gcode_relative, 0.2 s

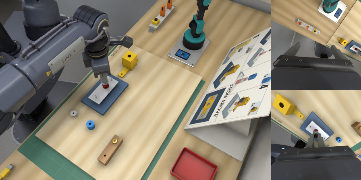R 405 -118 861, 0 0 -100, 40 -91 0, 13. L 512 253 1021, 0 0 -100, 0 -100 0, 110. Base. Camera 604 -531 1459, -12 53 -84, 98 19 -2

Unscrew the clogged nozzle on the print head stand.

T1 G91 G1 X0.0 Y0.3 Z0.1 A0.1 B0.0 C17.6 S0.4
